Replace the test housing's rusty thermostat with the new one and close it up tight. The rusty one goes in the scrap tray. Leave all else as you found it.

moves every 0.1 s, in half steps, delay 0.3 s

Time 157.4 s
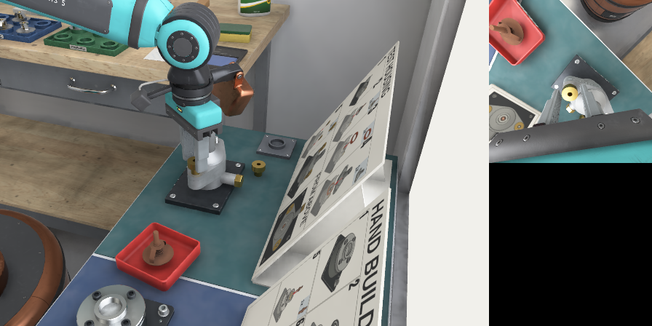C536 R481622420500600500427500568036

R499498499501350501500
R497498500500350500500
R497496500500350500500
R497496500500350500500
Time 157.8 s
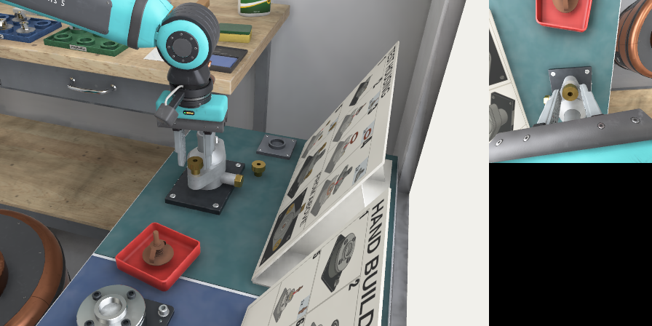C536 R481622420500600500400500494036

R497496500500356500500
R499498499500394500500
hold
hold
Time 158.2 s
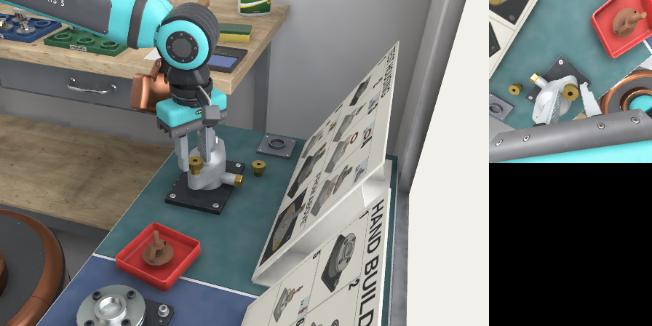C536 R481622420500600500436500423036

hold
hold
hold
R497498500500544500464
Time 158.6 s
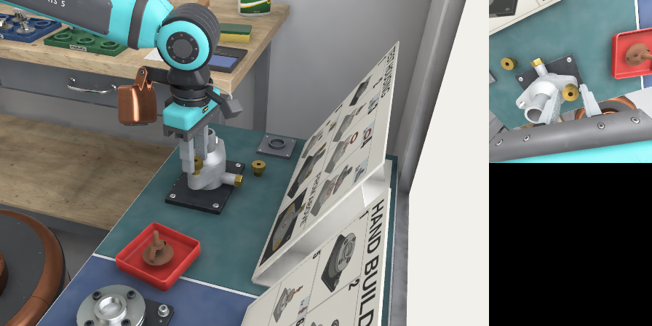C536 R481622420500600500458500409036

R497498500500588500500
R497498500500624500500
R497498500500640500500
R497498500500644500500
R497498500500646500500
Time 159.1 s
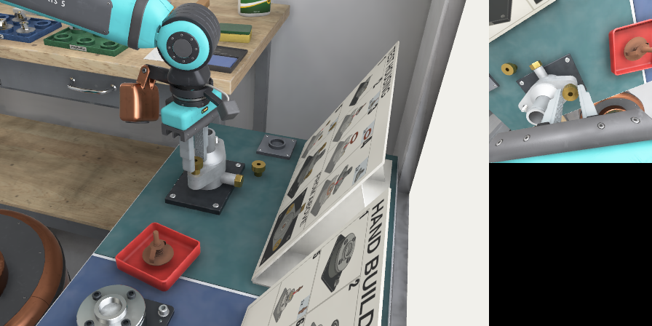C536 R481622420500600500437500423027

R497498500500646500500
R496498499500646500500
R496498499500646500500
R496498499500646500500
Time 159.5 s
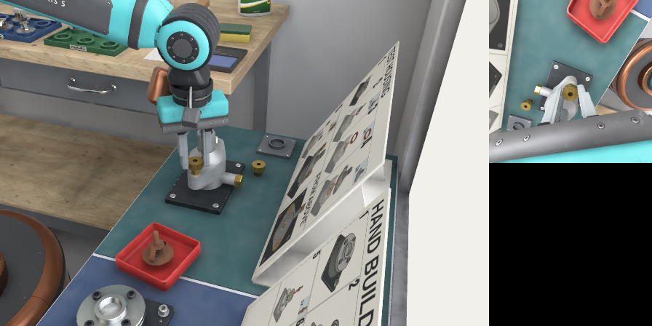C536 R481622420500600500401500489027

R496498499500646500500
R496498499500646500500
R496498499500646500500
R496498499500646500500
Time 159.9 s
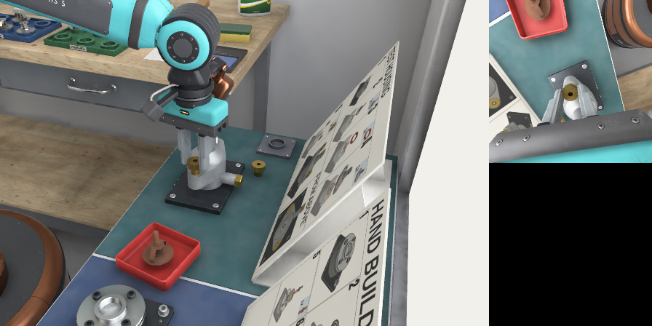C536 R481622420500600500422500563027

R496498499500646500500
R496498499500646500500
R496498499500646500500
R496498499500646500500
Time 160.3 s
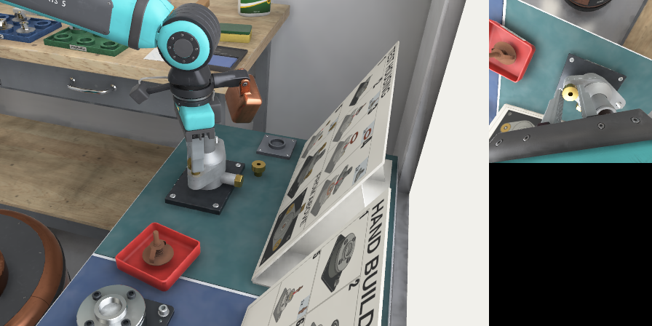C536 R481622420500600500490500599027

R494498500500646500500
R494498500500642500500
R494498500500624500500
R496498502500602500500
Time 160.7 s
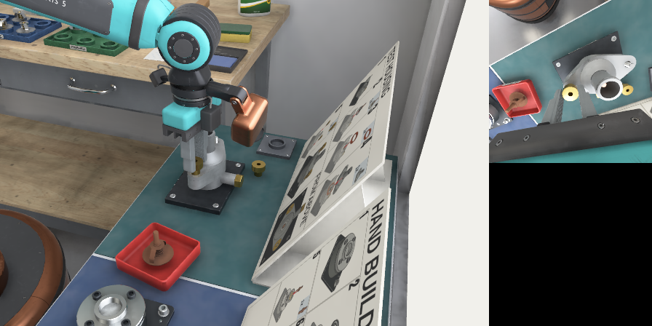C536 R481622420500600500564500577027

R497498500500586500500
R497498500500578500500
R497498500500576500500
R497496500500572500500
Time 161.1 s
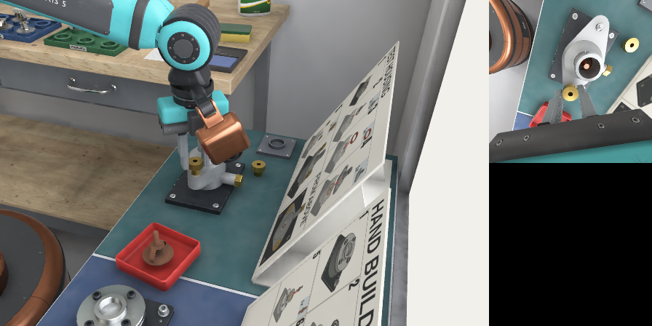C536 R481622420500600500598500522027

R497496500500554500500
hold
hold
hold
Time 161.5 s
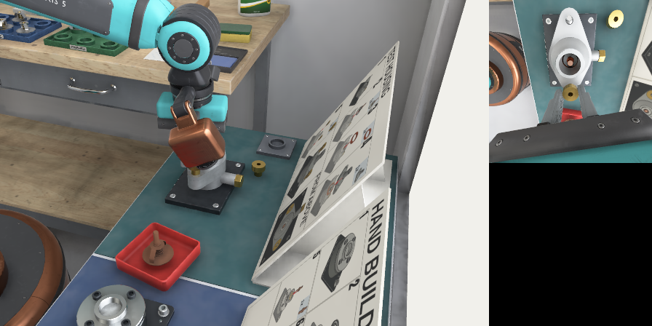C536 R481622420500600500598500483028

hold
hold
R496498499500518500500
R496498499500536500500
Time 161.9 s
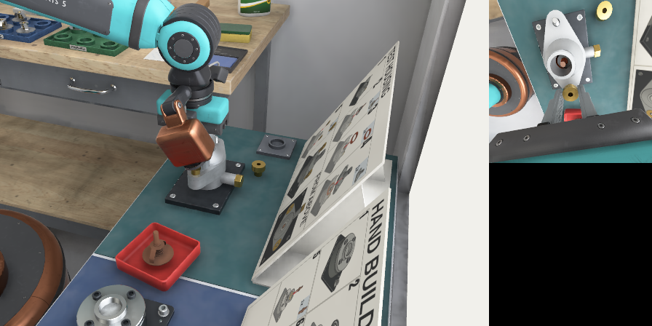C536 R481622420500600500597500474027

R496498499500552500500
R497498500500558500500
R497498500500562500500
R497498500500560500500
R497496500500544500500
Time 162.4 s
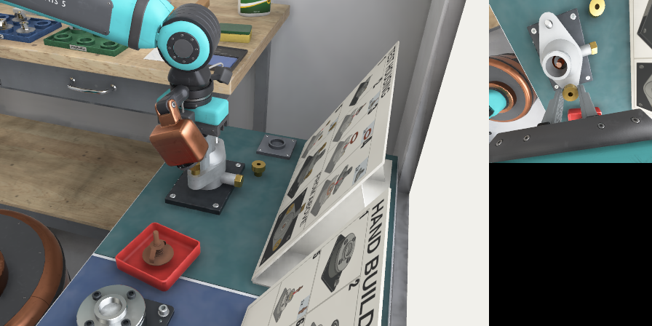C536 R481622420500600500591500458027

hold
R497496500500512500500
hold
hold
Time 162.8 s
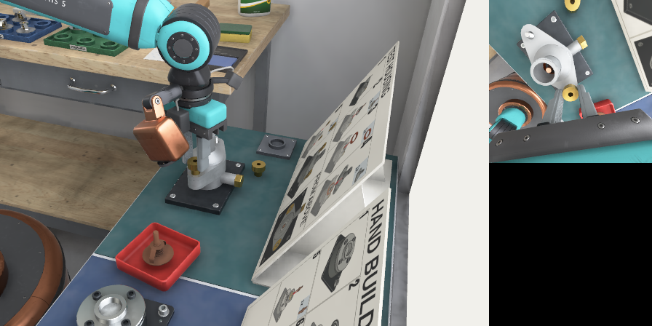C536 R481622420500600500576500435027

hold
R497496500500502500514
R497496500500502500513
hold
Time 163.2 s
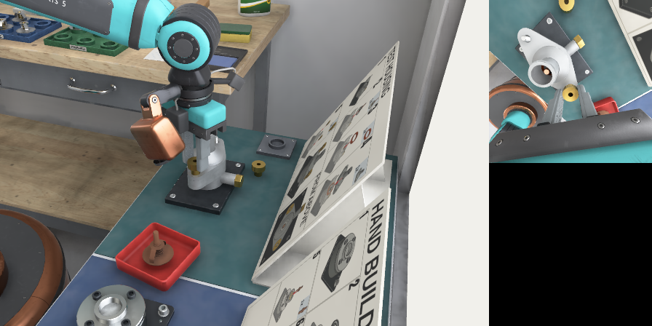C536 R481622420500600500574500433027

hold
hold
hold
R497476500
R499454501501492499500
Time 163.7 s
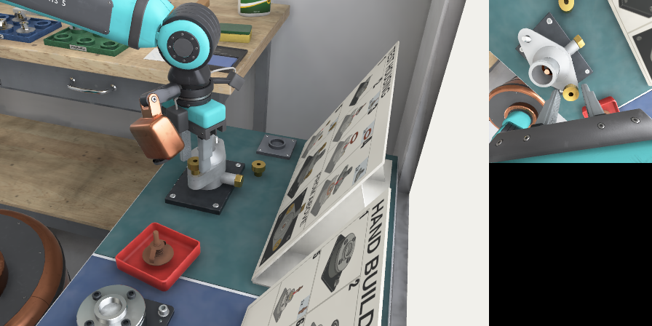C536 R481622420500600500574500432040

R511432512501468499500
R525422523500440500500
R540432533500416500500
R549448538500400500500
R555468541500394500500
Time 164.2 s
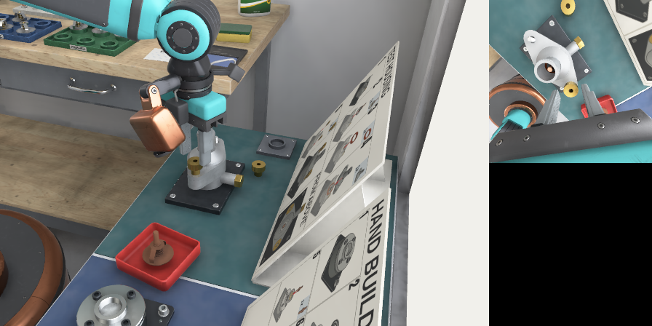C536 R482615421501600500579500438040

R558482544500390500500
R559494545500390500500
R556504545500390500500
R555514541501390499500
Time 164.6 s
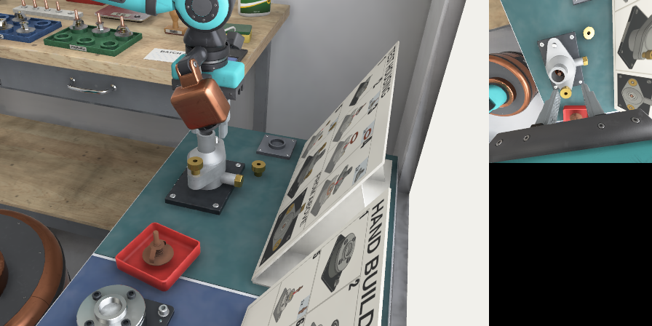C536 R490608427500600500599500486040

R553522540501392499500
R550530537501392499500
R547536534501392499500
R541544532501390499500
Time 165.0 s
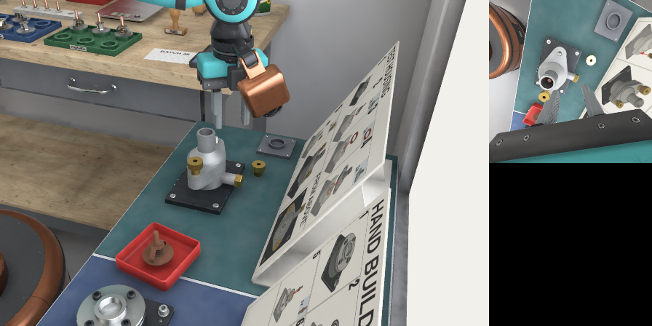C536 R499609434500600500590500544040

R536554529501390499500
R530570524500394500500
R521582519500404500500
R513586512500430500500
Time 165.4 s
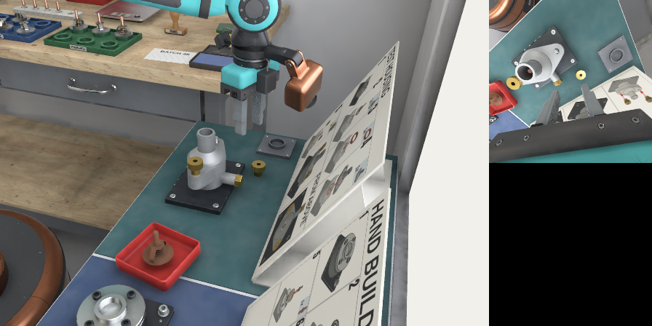C536 R507615439500600500550500587040

R506578505501458499500
R501552501
hold
hold
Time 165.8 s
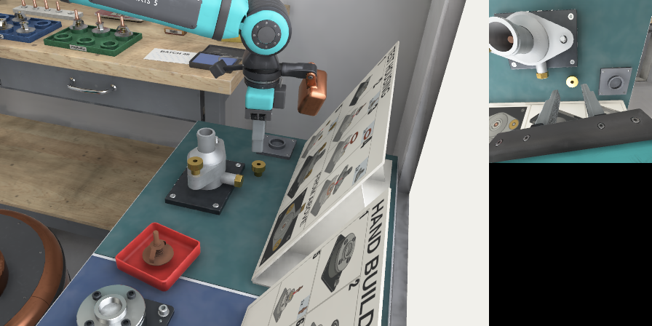C536 R510628442499600500503500600040

hold
R497498500500500500500
hold
R497500500
